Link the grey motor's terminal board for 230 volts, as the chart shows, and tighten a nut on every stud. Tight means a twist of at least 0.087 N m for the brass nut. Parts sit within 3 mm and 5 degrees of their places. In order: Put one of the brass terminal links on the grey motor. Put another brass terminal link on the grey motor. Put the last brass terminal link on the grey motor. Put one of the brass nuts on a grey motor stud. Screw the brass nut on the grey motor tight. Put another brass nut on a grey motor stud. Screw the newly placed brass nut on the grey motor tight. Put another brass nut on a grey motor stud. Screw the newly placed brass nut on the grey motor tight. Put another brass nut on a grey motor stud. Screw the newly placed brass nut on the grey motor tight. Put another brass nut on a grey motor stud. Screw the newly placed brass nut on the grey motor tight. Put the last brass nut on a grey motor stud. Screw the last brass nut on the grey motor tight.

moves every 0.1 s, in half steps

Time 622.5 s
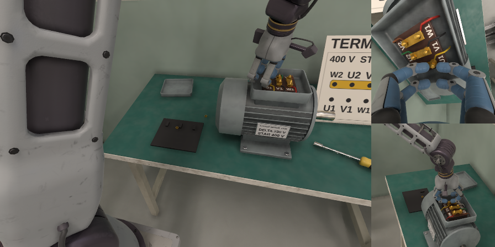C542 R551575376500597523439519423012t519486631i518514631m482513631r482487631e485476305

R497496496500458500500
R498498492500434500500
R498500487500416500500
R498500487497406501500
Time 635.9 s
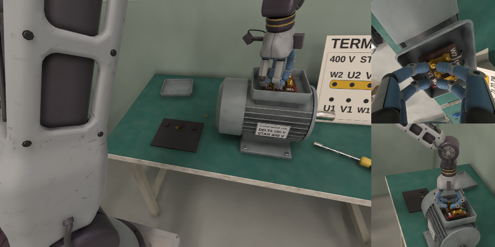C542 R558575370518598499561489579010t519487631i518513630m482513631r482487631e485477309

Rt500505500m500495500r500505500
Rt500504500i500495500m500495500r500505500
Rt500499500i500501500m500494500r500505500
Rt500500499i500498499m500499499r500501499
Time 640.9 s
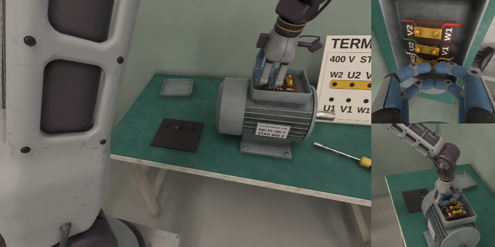C542 R550576374490597521481519404005t519489631i518510630m482506629r482494629e489478306

R498502508500536500500
R501504507500536500500
R501504507500536500500
R500504509500538500500
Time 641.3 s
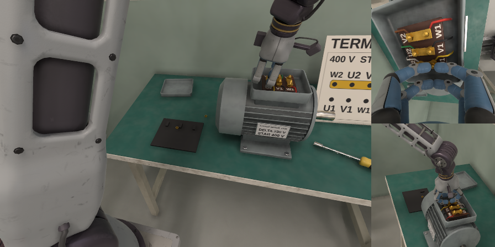C542 R550576375496597523456519412005t519490631i518510630m482506629r482494629e487477305

R502504510500536500500
R501504507500530500500
R501504507500522500500
R501504507502512501500
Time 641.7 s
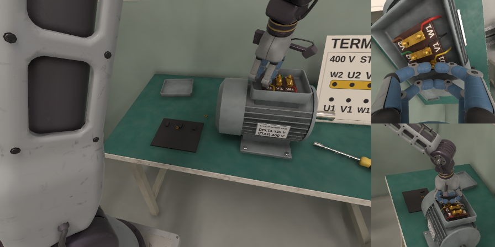C542 R551576376501597523439518423005t519490631i518511630m482506629r482494629e486476305

R500504504
hold
hold
R500500500500500500500
hold
hold
hold
R500500500500500500500
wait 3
Rt500502499i500495498m500498499r500502499
Rt500501500i500499500m500499500r500501500
Rt500499500i500501500m500501500r500499500
hold
Rt500498500i500502500m500501500r500499500
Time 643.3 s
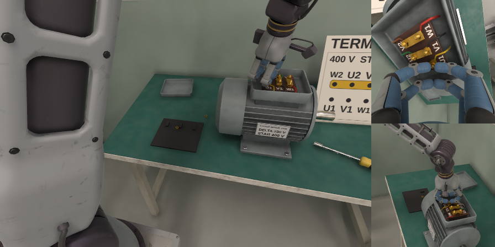C542 R551575376501597523438519424006t519488631i518511631m482508630r482493630e485476305

Rt500498500m500501500r500499500
Rt500497499i500504500m500505500r500495500
Ri500502500m500505501r500494501
Rt500499500
Rm500503501
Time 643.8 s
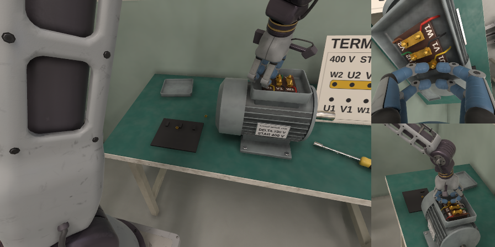C542 R551575376501597523438519424012t519486630i518514631m482512630r482488630e485476305

R500500500500498500500
R499496502500492500500m500501500
R500492500500482500500
R498494495500458500500
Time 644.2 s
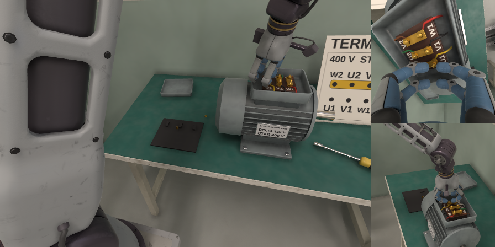C542 R551575376499597523443519420012t519486631i518514631m482514631r482487631e486476305

R498498492500434500500
R497500489500416500500
R499500486496406500500
R500500487482406499500
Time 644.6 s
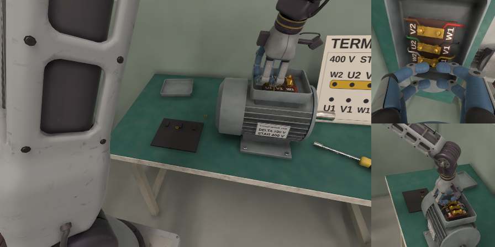C542 R550574374487598518496518402012t519486631i518514631m482514631r482487631e490478307

R501500489471408496500
R505500491469408490500
R506500492472408485500
R506500492475408480500
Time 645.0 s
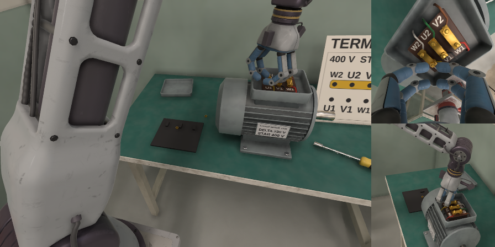C542 R551574371492599489561496421012t519486631i518514631m482514631r482487631e492483315

R506502492478408477500
R508500493489406483500
R512500495497404494500
R514498496501402498500
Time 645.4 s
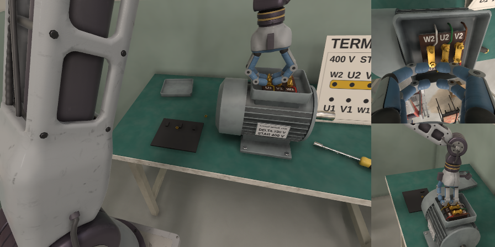C542 R554574369515597482596481479012t519486631i518514631m482514631r482487631e486479314

R513500498500402500500
R513498500498402504500
R514500503495404509500
R513500505494412511500
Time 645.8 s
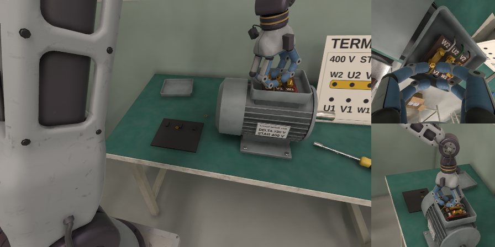C542 R557574369521598495586485549012t519486631i518514631m482514631r482487631e484477309

R511500506495426509500
R506504506497452505500
R503508504499476502500
hold
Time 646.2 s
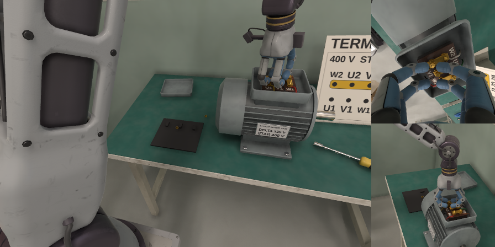C542 R558575371518598500562489578012t519486631i518514631m482514631r482487631e485477309

R500502500500498500500
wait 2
Rt500503500i500498500m500498500r500502500
R501500498t500506500i500495500m500495500r500505500
hold
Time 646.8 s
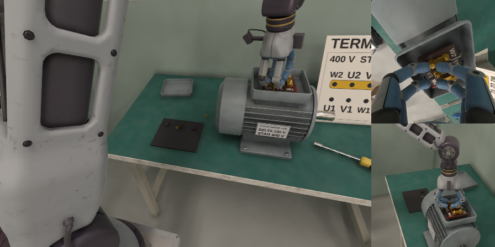C542 R558575371518598500561489578007t519489631i518512631m482512631r482488631e485477309

Rt500505500i500495500m500495500r500505500
Rt500499499i500499500m500495500r500505500
R502502501m500495500r500505500
Rt500502497i500495497m500498498r500502498
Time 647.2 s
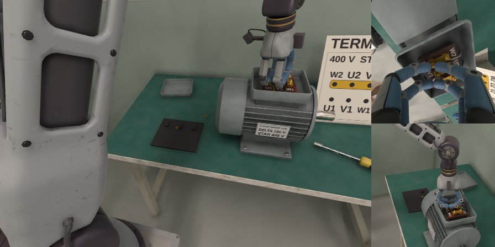C542 R558575371518598500561489578005t519489631i518510631m482507631r482493631e485477309

Rt500505498i500494497m500497497r500504497
hold
Ri500494497m500496498
R500502500500502500500r500503498
R500502500500510500500i500493496
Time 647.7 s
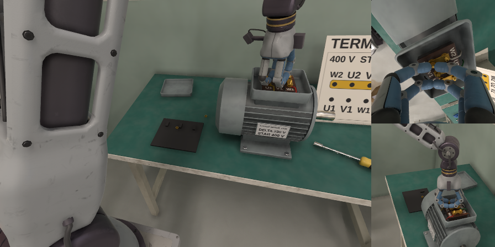C542 R558575370517598500562489578004t519490631i518510631m482506630r482494630e485477309

R498502499500518500500m500497498
R496502498501528498500
R496502498502534496500
R496502498503536495500
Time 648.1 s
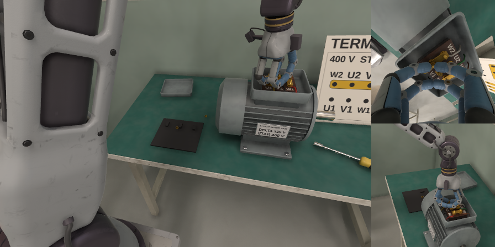C542 R558575370519598497577487563004t519490631i518510631m482506630r482494630e485477309

R496502498504538493500
R495502497504538493500
R495502497504538493500
R494504499503538495500
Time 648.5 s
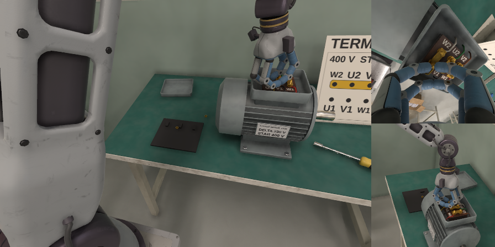C542 R556575369522597494590482539004t519490631i518510631m482506630r482494630e483477309

R496504500502538496500
R496502500500538500500
R496502500498538499500
R496502500498538499500
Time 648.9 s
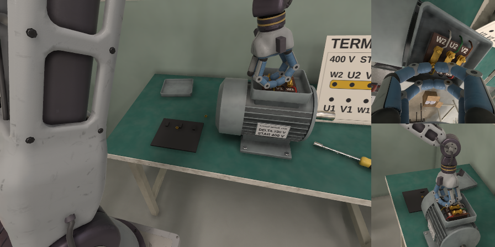C542 R555575369521597488597481512004t519490631i518510632m482506630r482494630e484477311

R496504500500538500500
R495504502500538500500
R495502502500538500500
R495504502498538499500
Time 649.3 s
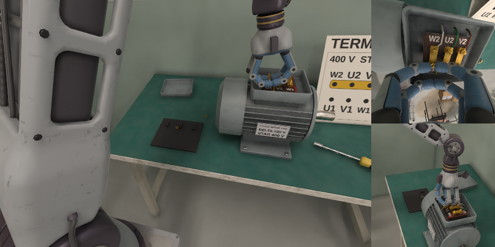C542 R554575369517597484597481485004t519490631i518510632m482506630r482494630e485479313

R495504502498538499500
R496504503500538500500
R496504503500538500500t500503499i500492495
R496504503499538502500
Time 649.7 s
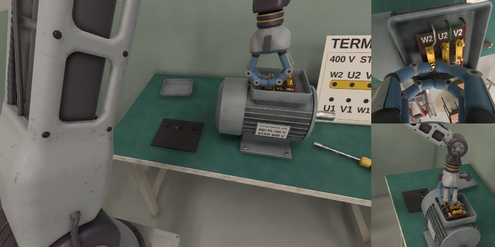C542 R552575369512597480589481459004t519490630i518511631m482506630r482494630e487480315

R496504503499538502500
R498504504502536505500
R498504504505536507500
R498504504509536512500
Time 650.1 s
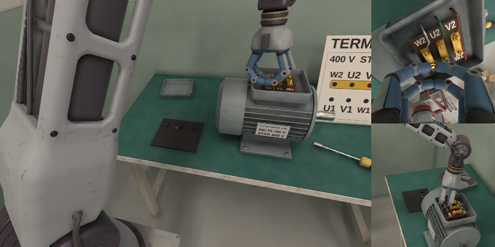C542 R551576370502598480575486436005t519490631i518511631m482506630r482494630e489482317

R498502504511534513500
R498504504511534513500
R498504504512534511500
R498504504510534507500
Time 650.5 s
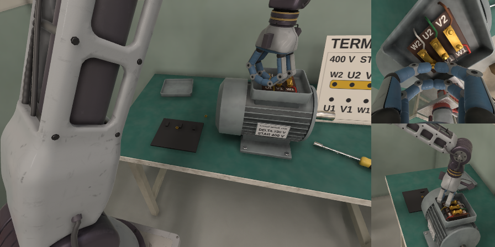C542 R551576371490599490557498418005t519490631i518510630m482506630r482494630e492483315

R498504504506536506500
R498504504507536504500
R500504504511536506500
R500504504512536507500
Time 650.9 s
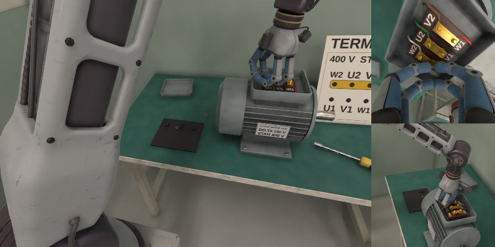C542 R550576372485599500534505406005t519490631i518510630m482506630r482494630e493482313

R500504504515534506500
R500504504516534504500
R500504504516534504500
R499504506512534502500
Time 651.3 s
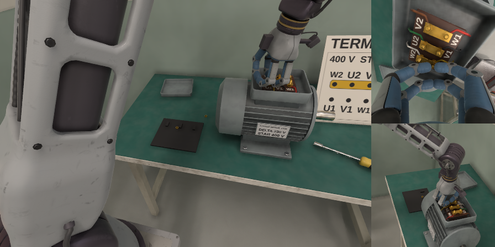C542 R550576373485598515509516402005t519490631i518510630m482506630r482494630e492480308

R499504506508536502500
R498504508504538500500
R500504509502538501500
R500504509500536500500
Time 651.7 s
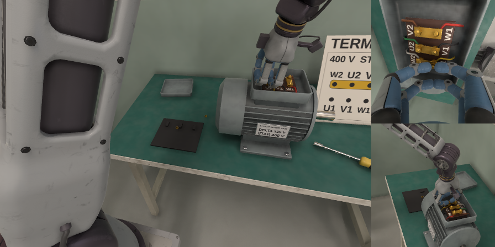C542 R550576374490597521482519404005t519490631i518511630m482506630r482494630e489478306

R500504509500536500500
R500504509500538500500
R501504507500538500500
R501504507500536500500
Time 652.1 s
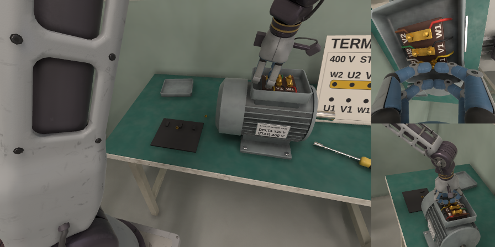C542 R550576375497597523456519412005t519490631i518511630m482506630r482494630e487477305

R501504507500536500500
R501504507502532501500
R502504505502524501500
R500504504499512502500
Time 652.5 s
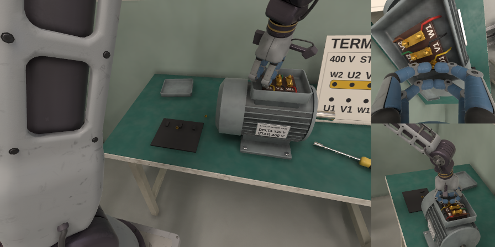C542 R551576376501597524439519424005t519490631i518510630m482506630r482494630e485476305

hold
R501504503500500500500
hold
hold
R500500500500500500500
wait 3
R500500500
hold
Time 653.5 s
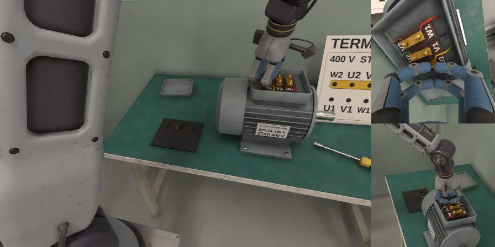C542 R551576376501597523438519424004t519490631i518510630m482507630r482494630e485476305

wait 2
Ri500494497
Rt500502499i500497499m500499499r500502499
Rt500499500i500499500m500500501r500500501
Ri500501500m500501500r500499500
hold
Rt500498500i500502500m500501499r500499499
Rt500497500i500504500m500504500r500495500
Rm500505500r500494500
Rt500499499i500502500m500505501
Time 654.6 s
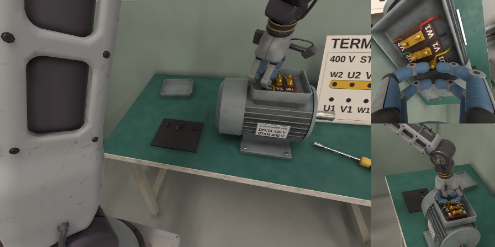C542 R551576376501597523438519424012t519486631i518514630m482511630r482488630e485476305

hold
hold
R500498500500496500500r500499501
R499494502500490500500
R498494499500470500500
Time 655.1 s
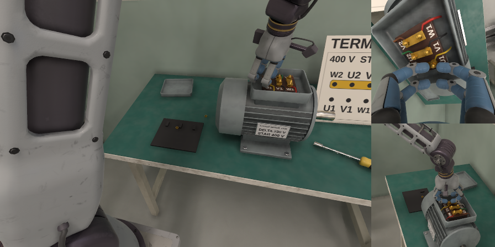C542 R551575376501597523441519422012t519486630i518514630m482513631r482486631e485476305

R497496494500446500500
R498498490499424502500
R498500487499410502500
R500502487490406502500
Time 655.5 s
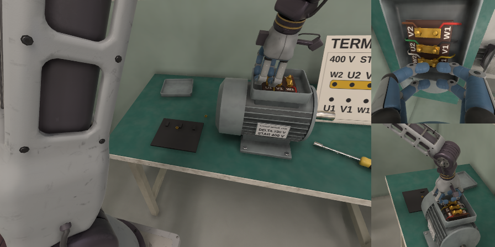C542 R550575374489597520487518403012t519486630i518514630m482513631r482486631e489478306

R502500488474406497500
R503502490468408492500
R505500491471408487500
R507500490474408481500
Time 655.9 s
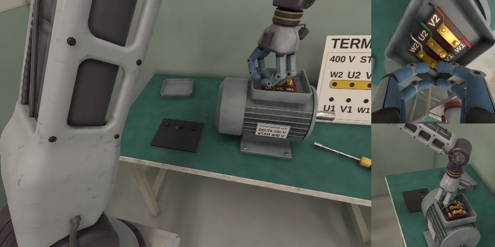C542 R551575371490599492554498416012t519486630i518514630m482513631r482486631e492482314

R506500492476408478500
R506500492484408480500
R510500494492404489500
R514500494497402496500
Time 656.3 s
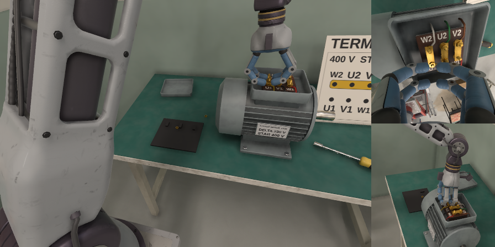C542 R553575369514597481594481471012t519486630i518514630m482513631r482486631e486480315

R515500497500402500500
R514498499501402503500
R514500503498402508500
R514500508495408509500
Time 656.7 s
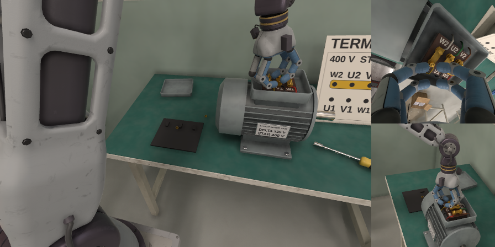C542 R557575369521598494590484541012t519486630i518514630m482513631r482486631e484477310

R511500508494418511500
R507502504494440506500
R505508503496464503500
R502506501499484502500
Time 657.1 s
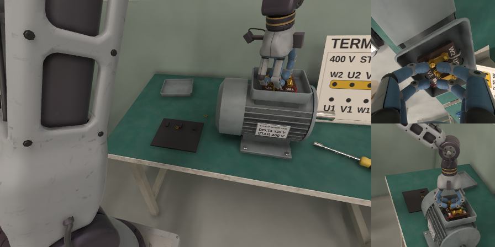C542 R558575371518598499563489577012t519486630i518514630m482513631r482486631e485477309

R502504501
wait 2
Rr500501500
Rt500504500i500496500m500496500r500504500
R497500501t500505500i500495500m500495500r500505500
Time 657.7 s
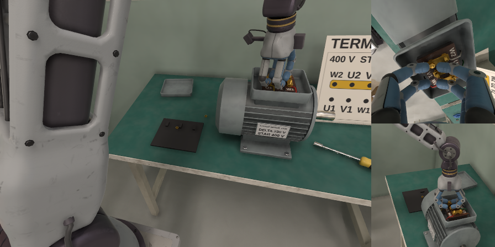C542 R559576371517598499561490578010t519487630i518513630m482513631r482487631e486478310

Rm500495500r500505500
Rt500499500i500495500m500495500r500505500
Ri500501500m500495500r500505500
Rt500502499i500498499m500498499r500502499
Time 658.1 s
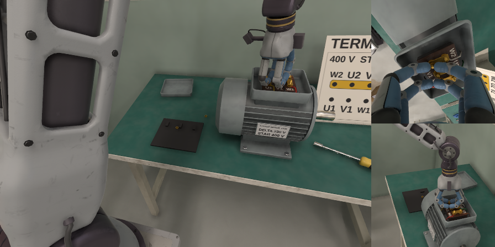C542 R558576371517598499561490578006t519488631i518510631m482507631r482493631e486477309

Rt500505498i500495497m500496497r500504497
Rt500504498r500504496
Rt500504498i500494497m500496497
hold
Rr500504498
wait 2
R500500500500502500500
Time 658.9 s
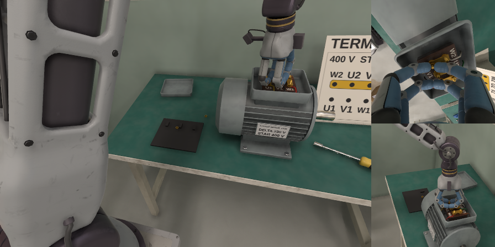C542 R558576371517598499561490578005t519489631i518510631m482506629r482494630e486477309

R499500497500510500500
R497500496501520498500
R497502496502528496500
R496502495502534496500
